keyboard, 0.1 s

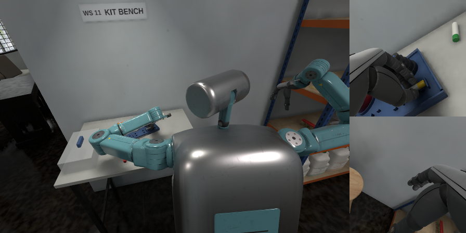R 528 393 722, 0 100 0, -6 0 100, 96, tips 15 -12 123, 21 106 124, 4 106 125. L -182 587 816, -8 98 19, 60 20 -77, 7, tips 15 -36 124, 24 -56 126, 6 -58 125. Base. Camera 616, -2 53 85, 100 4 0

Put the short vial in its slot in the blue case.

L> a1 i1 l1 x7
